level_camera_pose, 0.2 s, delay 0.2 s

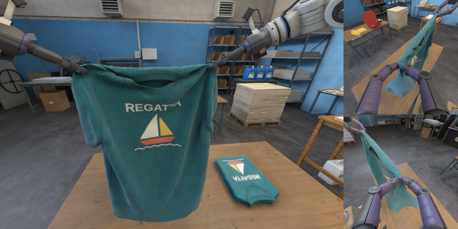R 133 26 436, -80 50 33, 38 0 92, 0, tips 0 -8 147, 0 7 148. L -234 30 345, 58 51 63, 74 0 -68, 0, tips 0 6 147, 0 -9 148. Base. Head -13 24. Camera 804, 0 41 91, 100 0 0
R533506359420550533538500592000t500500500i500500500 L441508336558551563574500432000t500500500i500500500 B500500500 E500500

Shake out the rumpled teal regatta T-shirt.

R537530345420550533538500592000t500527484i500460472 L444530322558550564574500432000t500473483i500538474
